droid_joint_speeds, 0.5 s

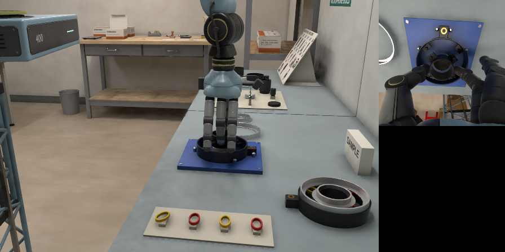R joints -25 49 -14 121 45 15 70, 575 113 74, 0 0 -100, -15 -99 0, 54, tips 0 -40 175, 30 95 176, 0 37 178, -30 95 176. Torso joints 702. Base. Camera 489 -826 413, 0 95 -32, 100 0 -1

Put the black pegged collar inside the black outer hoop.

[0.05, 0.06, 0.06, -0.03, 0.03, -0.06, -0.03, 0.74, 0.000, 0.000, 0.000, 0.000, 0.000, 0.000, 0.000, 0.000, 0.000, 0.000, 0.000, 0.000, 0.000, 0.000, 0.000, 0.000]
